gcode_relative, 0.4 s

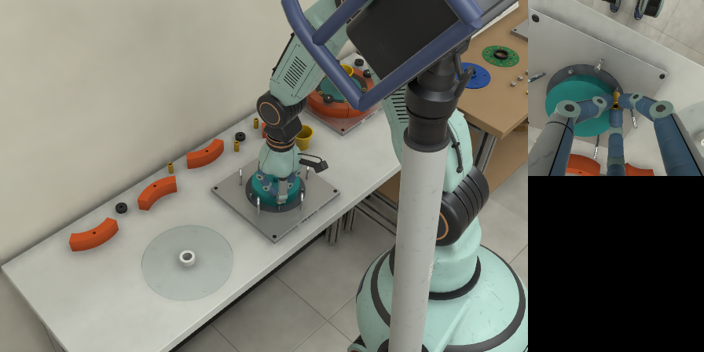R 326 -12 910, -1 0 -100, 26 96 0, 8, tips 0 -12 146, 10 6 146, -10 6 146. Base. Camera -211 755 1932, 42 -55 -72, -79 -61 1

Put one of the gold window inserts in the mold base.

G91 G1 X0.0 Y-0.4 Z-7.5 A0.0 B0.0 C0.0 S0.0
